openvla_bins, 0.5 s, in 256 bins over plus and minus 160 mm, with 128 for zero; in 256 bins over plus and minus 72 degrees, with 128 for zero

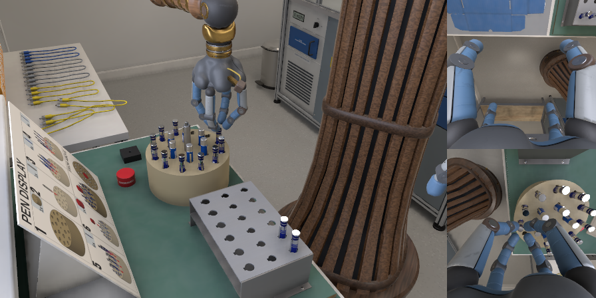R -13 -70 1019, -1 83 55, -94 -19 27, 21, tips 0 -20 178, 20 0 178, 0 20 178, -21 0 178. L 391 69 506, -1 83 56, -95 -19 26, 195, tips 0 110 179, 110 0 179, 0 -110 179, -110 0 179. Camera 1482, 1 -83 -56

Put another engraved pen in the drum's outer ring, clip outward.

161 140 40 128 128 128 29 128 127 129 129 128 128 128 128 128 128 128 128 128 128 128 128 128 128 255 128 128 128 128 128 128 128 128 128 128 128 128
